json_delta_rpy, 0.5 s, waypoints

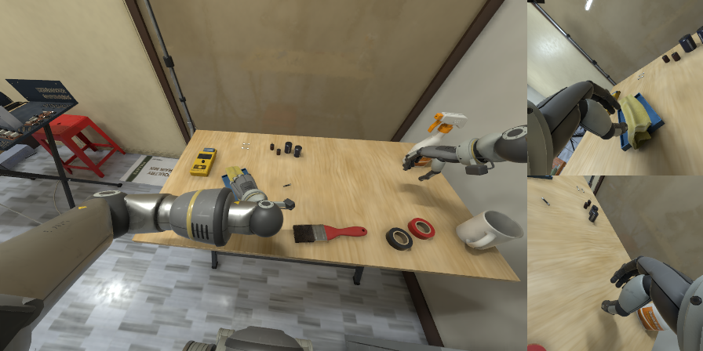R 670 -408 131, 0 0 -100, 86 51 0, 33, tips 12 17 104, 18 63 105, 4 62 106, -10 63 102, -23 65 92. L 594 92 79, 39 22 -89, -77 -45 -45, 25, tips 13 -21 104, 17 -58 105, 3 -58 105, -11 -58 102, -23 -60 92. Camera 279 8 526, 64 6 -76, 10 -99 0

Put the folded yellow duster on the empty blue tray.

{"right": {"position": {"x": 0.1, "y": 0.0, "z": -0.4}, "thumb": {"thumb_x": 0.2, "thumb_y": 0.5, "thumb_z": 0.0}, "index": {"index_x": 0.0, "index_y": 0.1, "index_z": 0.0}, "middle": {"middle_x": 0.0, "middle_y": -0.8, "middle_z": 0.0}, "ring": {"ring_x": 0.0, "ring_y": 0.1, "ring_z": 0.0}, "little": {"little_x": 0.1, "little_y": 0.2, "little_z": 0.0}}, "left": {"position": {"x": -11.1, "y": -5.9, "z": 56.1}, "rotation": {"roll": -5.8, "pitch": 10.4, "yaw": -0.8}, "thumb": {"thumb_x": 0.2, "thumb_y": 0.3, "thumb_z": 0.1}, "index": {"index_x": 0.1, "index_y": -0.4, "index_z": 0.1}, "middle": {"middle_x": 0.0, "middle_y": 0.2, "middle_z": -0.1}, "ring": {"ring_x": 0.0, "ring_y": -0.1, "ring_z": 0.0}, "little": {"little_x": -0.3, "little_y": 0.8, "little_z": -0.6}}}
